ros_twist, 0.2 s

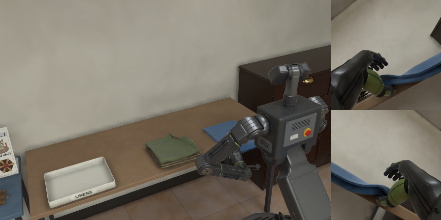R 332 -113 27, 94 16 -31, 30 5 95, 60, tips 15 10 124, 21 84 125, 4 85 125, -13 85 122, -28 87 109. L 335 114 28, 93 -17 -31, -31 6 -95, 60, tips 15 -9 125, 21 -84 125, 4 -84 126, -12 -84 121, -28 -87 109. Base. Camera -1015 1116 1166, 82 -35 -45, -42 -91 -6

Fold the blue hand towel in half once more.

right_twist: {linear: {x: -0.014, y: 0.004, z: 0.000}, angular: {x: 0.00, y: 0.00, z: 0.00}}
right_gripper: {position: 0.059}
right_thumb: {thumb_x: 0.000, thumb_y: 0.000, thumb_z: 0.000}
right_index: {index_x: 0.000, index_y: 0.000, index_z: 0.000}
right_middle: {middle_x: 0.000, middle_y: 0.000, middle_z: 0.000}
right_ring: {ring_x: 0.000, ring_y: 0.000, ring_z: 0.000}
right_little: {little_x: 0.000, little_y: 0.000, little_z: 0.000}
left_twist: {linear: {x: -0.015, y: -0.001, z: 0.000}, angular: {x: 0.00, y: 0.00, z: 0.00}}
left_gripper: {position: 0.060}
left_thumb: {thumb_x: 0.000, thumb_y: 0.000, thumb_z: 0.000}
left_index: {index_x: 0.000, index_y: 0.000, index_z: 0.000}
left_middle: {middle_x: 0.000, middle_y: 0.000, middle_z: 0.000}
left_ring: {ring_x: 0.000, ring_y: 0.000, ring_z: 0.000}
left_little: {little_x: 0.000, little_y: 0.000, little_z: 0.000}
cmd_vel: {linear: {x: 0.000, y: 0.000}, angular: {z: 0.00}}
